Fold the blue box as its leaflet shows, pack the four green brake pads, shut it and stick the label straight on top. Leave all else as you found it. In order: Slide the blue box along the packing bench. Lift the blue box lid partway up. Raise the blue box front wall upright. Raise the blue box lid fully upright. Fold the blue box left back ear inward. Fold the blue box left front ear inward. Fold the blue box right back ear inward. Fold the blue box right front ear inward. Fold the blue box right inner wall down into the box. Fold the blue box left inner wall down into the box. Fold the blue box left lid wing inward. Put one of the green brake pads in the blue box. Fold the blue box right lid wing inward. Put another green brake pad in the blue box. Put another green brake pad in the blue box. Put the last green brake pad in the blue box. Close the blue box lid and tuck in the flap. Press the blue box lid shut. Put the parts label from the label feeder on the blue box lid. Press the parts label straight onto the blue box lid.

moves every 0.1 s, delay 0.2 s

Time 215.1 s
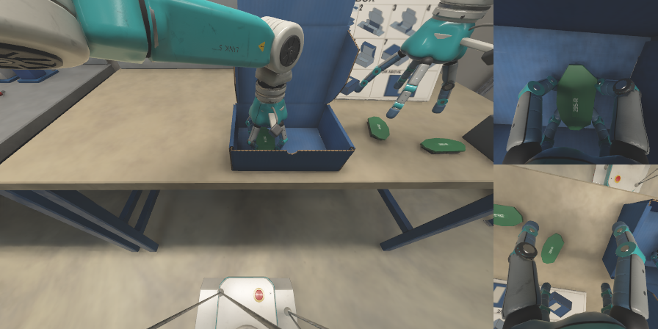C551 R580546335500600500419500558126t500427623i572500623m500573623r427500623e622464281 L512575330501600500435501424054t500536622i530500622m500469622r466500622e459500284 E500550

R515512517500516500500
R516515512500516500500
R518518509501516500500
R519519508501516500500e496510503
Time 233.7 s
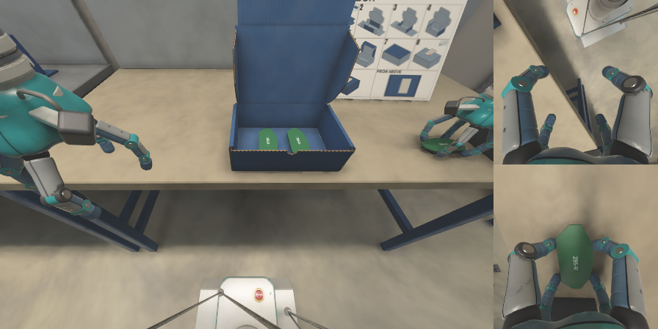C551 R628574329499600500567501574069t500457623i539500623m500539624r457500623e631479269 L449547282501600500536500407100t500557623i557500623m500443623r443500623e379500266 E500550

Rt500528492i463500484m500465484r538500486
Rt500529490i462500482m500463482r539500484
Rm500463483
Rt500527491
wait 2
R497482499500499499500
R493467499500496499500e507476496
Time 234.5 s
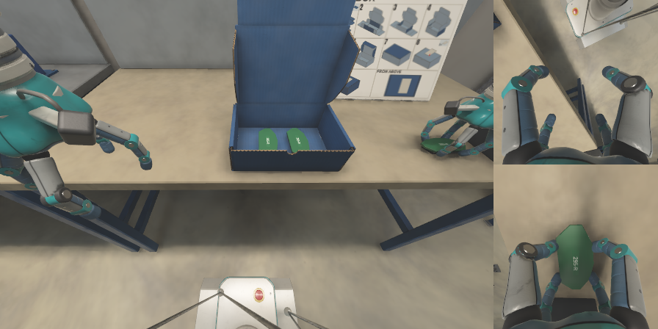C551 R628574329499600500567501574062t500461623i536500622m500536623r461500623e631479269 L449547282500600500536500407100t500557623i557500623m500443623r443500623e379500266 E500550

R487465498500492500500
R481469496500488501500
R478473496500485500500
R476475496500484500500
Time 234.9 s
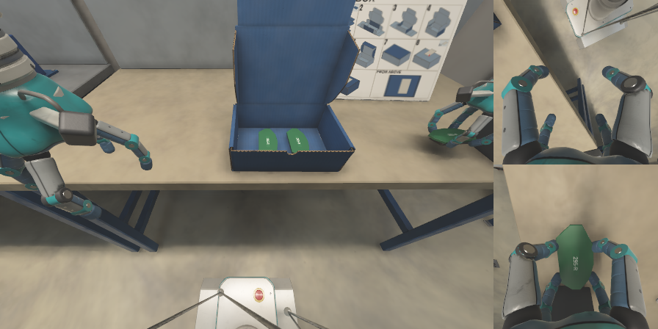C551 R625565329500600500562500578062t500461623i536500622m500536623r461500623e634472268 L449547282500600500536500407100t500557623i557500623m500443623r443500623e379501266 E500550

R474479496500484500500
R475483496500484500500
R476489496500484500500
R477493496500484501500e497495506
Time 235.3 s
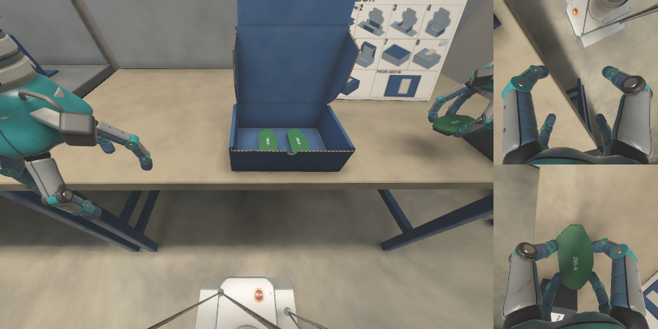C551 R615555327500600500542500591062t500461623i536500622m500536623r461500623e635466266 L449547282500600500536500407100t500557623i557500623m500443623r443500623e379501266 E500550

R477495497500484501500
R476495496500483500500m501463483
R476495496500483500500m501463483
R476495496500484500500m501463483
